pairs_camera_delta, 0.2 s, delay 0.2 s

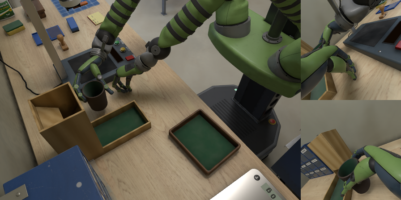R -195 -20 839, 35 92 -18, -91 29 -30, 82, tips 15 -11 145, 23 85 144, 6 85 144. L -98 -47 962, -9 61 78, 99 -4 15, 6, tips 15 -29 146, 23 -47 143, 6 -54 144. Camera 1656, -4 -60 -80

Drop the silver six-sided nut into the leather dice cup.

R: position x=+0 y=+0 z=+0 grip=-15 thumb thumb_x=+0 thumb_y=+10 thumb_z=+3 index index_x=-1 index_y=-9 index_z=-1 middle middle_x=+0 middle_y=-5 middle_z=-1 | L: position x=-13 y=-39 z=-68 rotation rx=+0.0 ry=+0.3 rz=+0.3 grip=-6 thumb thumb_x=+0 thumb_y=-7 thumb_z=+0 index index_x=-1 index_y=+3 index_z=+0 middle middle_x=+0 middle_y=+6 middle_z=-2
